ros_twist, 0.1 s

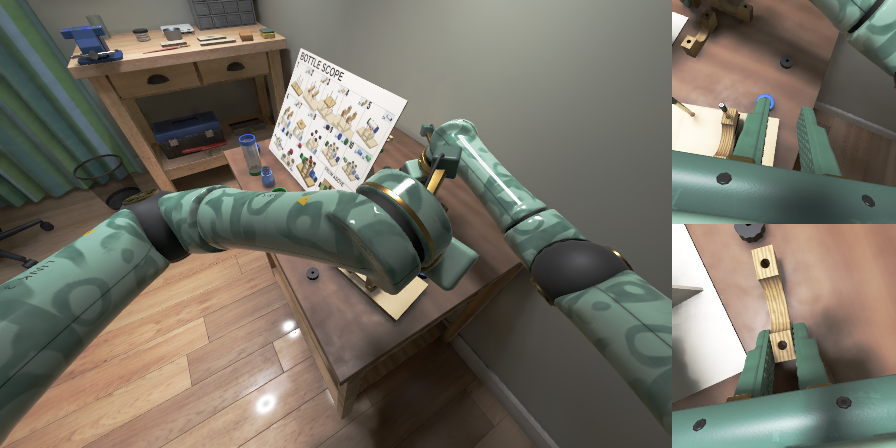R 756 -163 777, 41 17 -90, 38 -93 0, 18. L 446 -130 925, 50 -50 -71, -72 -70 -1, 26. Base. Head 3 48. Camera 216 4 1218, 67 3 -74, 5 -100 0

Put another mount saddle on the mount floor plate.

right_twist: {linear: {x: -0.005, y: 0.000, z: 0.003}, angular: {x: 0.00, y: 0.00, z: 0.00}}
right_gripper: {position: 0.000}
left_twist: {linear: {x: 0.000, y: 0.000, z: 0.000}, angular: {x: 0.00, y: 0.00, z: 0.00}}
left_gripper: {position: 0.026}
cmd_vel: {linear: {x: 0.000, y: 0.000}, angular: {z: 0.00}}
head: {pan: 0.00, tilt: 0.00}
